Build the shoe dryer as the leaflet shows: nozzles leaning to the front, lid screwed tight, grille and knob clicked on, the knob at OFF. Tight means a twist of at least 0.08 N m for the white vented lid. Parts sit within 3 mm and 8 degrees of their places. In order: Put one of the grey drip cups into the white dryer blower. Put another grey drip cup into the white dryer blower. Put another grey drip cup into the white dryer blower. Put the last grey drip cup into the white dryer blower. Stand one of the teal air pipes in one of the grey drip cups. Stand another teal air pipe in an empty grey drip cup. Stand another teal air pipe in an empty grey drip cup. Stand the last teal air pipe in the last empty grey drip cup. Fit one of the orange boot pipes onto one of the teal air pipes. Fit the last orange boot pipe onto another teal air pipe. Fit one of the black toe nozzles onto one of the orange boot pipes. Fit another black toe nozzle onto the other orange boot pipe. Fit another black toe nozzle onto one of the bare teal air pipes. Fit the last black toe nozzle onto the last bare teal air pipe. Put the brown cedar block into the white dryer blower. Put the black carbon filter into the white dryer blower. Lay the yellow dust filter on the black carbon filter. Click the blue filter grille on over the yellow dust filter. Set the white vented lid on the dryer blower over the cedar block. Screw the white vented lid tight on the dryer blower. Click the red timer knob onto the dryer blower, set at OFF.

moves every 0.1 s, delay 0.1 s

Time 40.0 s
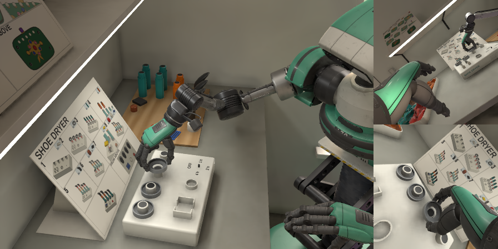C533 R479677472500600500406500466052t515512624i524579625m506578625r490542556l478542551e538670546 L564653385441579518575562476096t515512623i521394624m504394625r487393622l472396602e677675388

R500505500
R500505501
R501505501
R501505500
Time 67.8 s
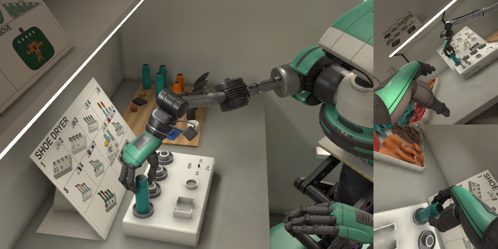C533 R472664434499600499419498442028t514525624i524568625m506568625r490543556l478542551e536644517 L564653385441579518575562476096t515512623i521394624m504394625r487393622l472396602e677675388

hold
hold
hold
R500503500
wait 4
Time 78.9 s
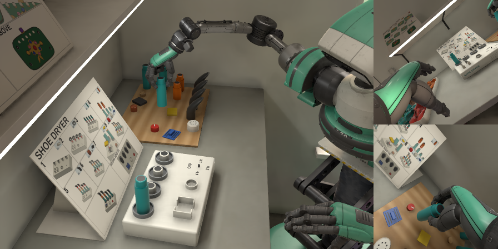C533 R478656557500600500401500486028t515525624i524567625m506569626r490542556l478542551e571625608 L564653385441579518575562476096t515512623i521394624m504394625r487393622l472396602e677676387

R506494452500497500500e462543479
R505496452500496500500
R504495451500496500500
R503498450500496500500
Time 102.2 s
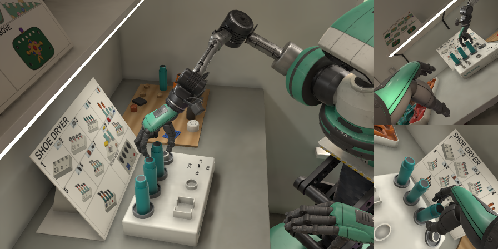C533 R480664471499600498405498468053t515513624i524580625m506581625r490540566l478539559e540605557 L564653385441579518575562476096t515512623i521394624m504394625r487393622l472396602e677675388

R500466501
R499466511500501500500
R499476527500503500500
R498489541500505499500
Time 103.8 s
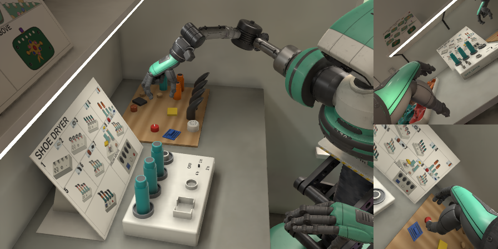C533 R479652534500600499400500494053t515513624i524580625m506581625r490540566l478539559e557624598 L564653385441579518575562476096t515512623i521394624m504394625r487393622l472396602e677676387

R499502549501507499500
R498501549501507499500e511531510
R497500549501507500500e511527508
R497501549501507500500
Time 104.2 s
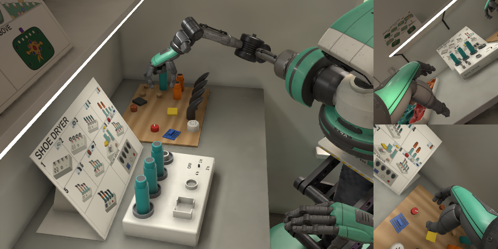C533 R479653554500600499400500504053t515513624i524580625m506581625r490540566l478539559e562639604 L564653385441579518575562476096t515512623i521394624m504394625r487393622l472396602e677676388

R497505550501507500500
R497504549501507500500
R497504549501507500500
R497503549501507500500
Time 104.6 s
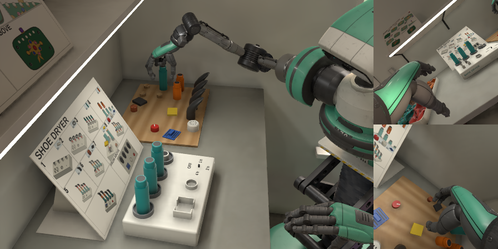C533 R478654575500600500401500514053t515513624i524580625m506581625r490540566l478539559e566650606 L564654385441579518575562476096t515512623i521394624m504394625r487393622l472396602e677675388

R497503549500507500500
R497503549500508500500
R497503548501508500500
R497502548501507500500
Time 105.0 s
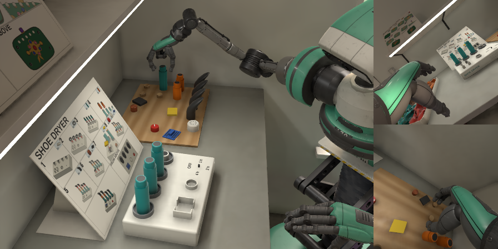C533 R477656595500600499403500525053t515513624i524580625m506581625r490540566l478539559e568656606 L564653385441579518575562476096t515512623i521394624m504394625r487393622l472396602e677675388

R497502548501507500500e503498503
R497502548501507500500
R496503547501507500500
R496503544501506500500
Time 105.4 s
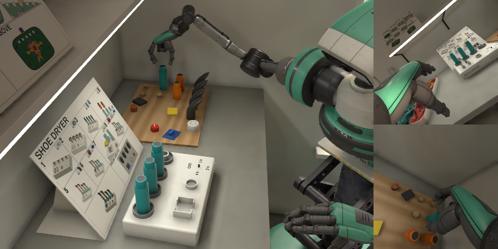C533 R476657616500600499406500534053t515513624i524580625m506581625r490540566l478539559e569656606 L564653385441579518575562476096t515512623i521394624m504394625r487393622l472396602e677676388

R497505540501506500500
R498510529501505501500
R499515517501503501500
R500516508
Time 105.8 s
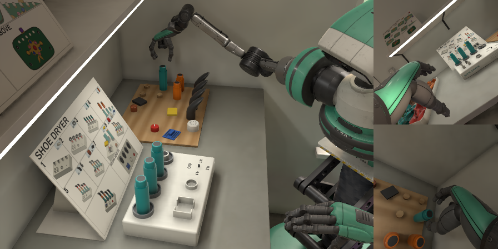C533 R475661630500600500409500541053t515513624i524580625m506581625r490540566l478539559e569654606 L564653385441579518575562476096t515512623i521394624m504394625r487393622l472396602e677676387

R500511503
R500505501
hold
R500500500
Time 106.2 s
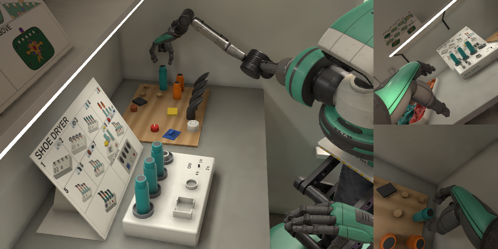C533 R475665632500600500409500542053t515513624i524580625m506581625r490540566l478539559e570657606 L564653385441579518575562476096t515512623i521394624m504394625r487393622l472396602e677676387

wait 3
Re495505495
Re492509492
Re491510491
Re490510490
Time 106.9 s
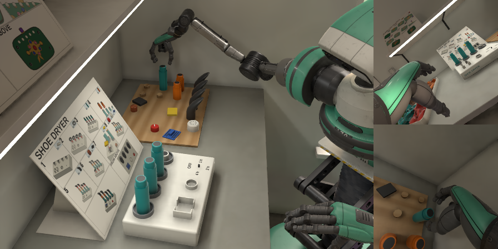C533 R475665632500600500409500542053t515513624i524580625m506581625r490540566l478539559e568659604 L564653385441579518575562476096t515512623i521394624m504394625r487393622l472396602e677675388

Re490509489
Re490508489
hold
hold
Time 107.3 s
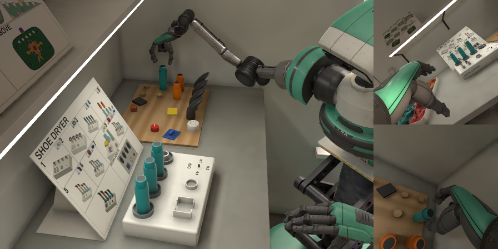C533 R475665632500600500409500542053t515513624i524580625m506581625r490540566l478539559e564663600 L564653385441579518575562476096t515512623i521394624m504394625r487393622l472396602e677675388

hold
R500503500
R501508501
R501512501
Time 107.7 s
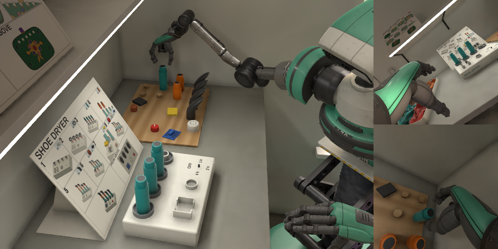C533 R475666632500600500409500542053t515513624i524580625m506581625r490540566l478539559e564664600 L564653385441579518575562476096t515512623i521394624m504394625r487393622l472396602e677675388

R500515500
R500516500
R500516501
R500514501
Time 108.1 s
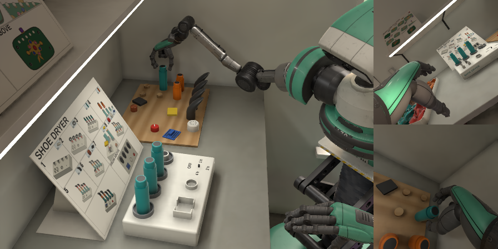C533 R475672632500600500409500541053t515513624i524580625m506581625r490540566l478539559e565668599 L564653385441579518575562476096t515512623i521394624m504394625r487393622l472396602e677675388

R501512500
R500508500
R500505500
hold
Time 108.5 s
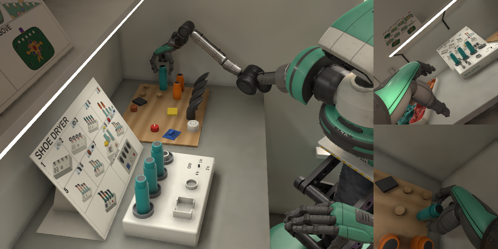C533 R475677632500600500409500542053t515513624i524580625m506581625r490540566l478539559e566670598 L564653385441579518575562476096t515512623i521394624m504394625r487393622l472396602e677675388

hold
hold
Rt500506500i500494500m500495500
R500500500t500512500i500489500m500489500
Rt500512500i500488500m500488500
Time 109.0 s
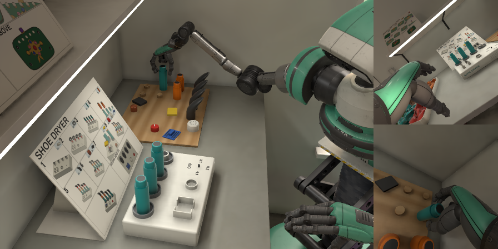C533 R475677632500600500409500542047t515516624i524577625m506578625r490540566l478539559e566671598 L564653385441579518575562476096t515512623i521394624m504394625r487393622l472396602e677675388

Rt500511500i500489500m500489500
Rt500503500i500495500m500496500
Rt500504499i499499499m500499499
Rt501514496i498495498m500495498r500501498l501500498
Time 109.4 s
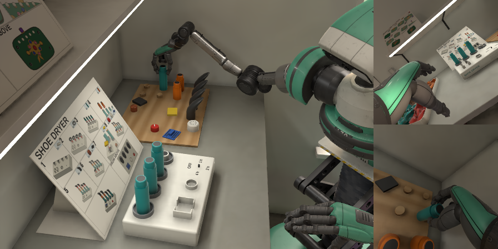C533 R475677632500600500409500542031t515522625i525568626m506569626r490540566l478539559e566671598 L564653385441579518575562476096t515512623i521394624m504394625r487393622l472396602e677675388

Rt502524493i498490497m499491496r500500497
Rt503524492i499488497m499489496l501501497
Rt503524493i499486497m499487496r500500497
Rm500487496r500500497l501500498
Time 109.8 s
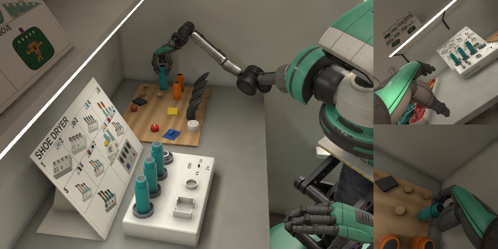C533 R475677632500600500409500542028t515526624i524568625m506569625r490540563l479540557e566671598 L564653385441579518575562476096t515512623i521394624m504394625r487393622l472396602e677675388

Rt502523493i498486496l500500498
Rt502524492r500500497l500500498
R500498500
R500494500i498488496r500501497l500501498
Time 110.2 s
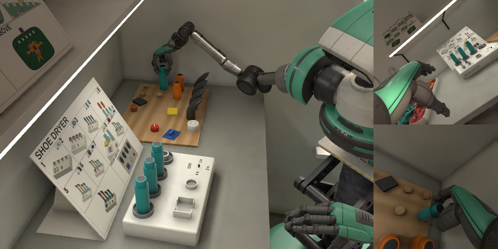C533 R475677632500600500409500542028t515525624i524567625m506568625r490540560l479540554e566671598 L564653385441579518575562476096t515512623i521394624m504394625r487393622l472396602e677675388

R501488500
R502481500
R501476495r500501498l500501498
R500472486500498500500
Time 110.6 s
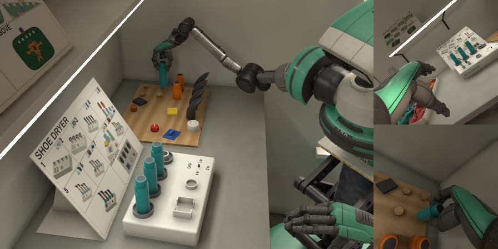C533 R476671632500600500409500542028t515525624i524567625m506568625r490541558l479541552e565669598 L564653385441579518575562476096t515512623i521394624m504394625r487393622l472396602e677675388

R500476475500496500500
R501484463500494500500r500502499
R501491455499492500500
R501492452499492500500
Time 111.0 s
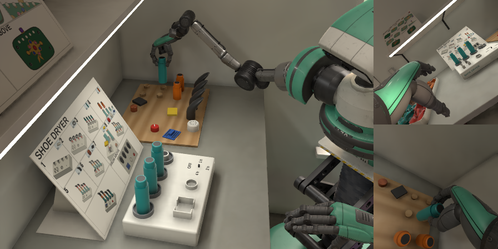C533 R476663619500600501407499535028t515525624i524567625m506568625r490543556l478542551e563666598 L564653385441579518575562476096t515512623i521394624m504394625r487393622l472396602e677675388

R502491452499492500500
R502491453500492499500
R502492453500492499500
R503493453499492500500
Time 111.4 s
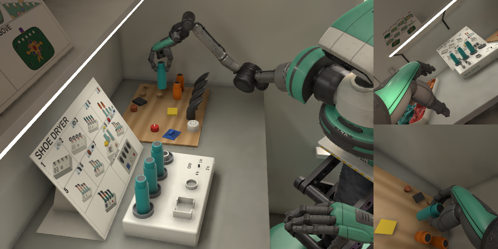C533 R476660600500600501403500524028t515525624i524567625m506568625r490543556l478542551e562668597 L564653385441579518575562476096t515512623i521394624m504394625r487393622l472396602e677675388

R503494453499493500500
R504495453499493500500
R504495453499493500500
R506496452499493500500e494494499
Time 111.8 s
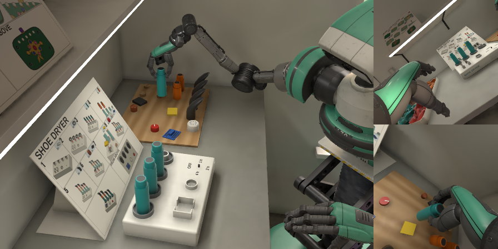C533 R477657579500600501401500514028t515525624i524567625m506568625r490543556l478542551e560667595 L564653385441579518575562476096t515512623i521394624m504394625r487393622l472396602e677675388

R506496452499494500500
R506495452499494500500e494485502
R506493453499494500500e494477505
R506494454499495500500
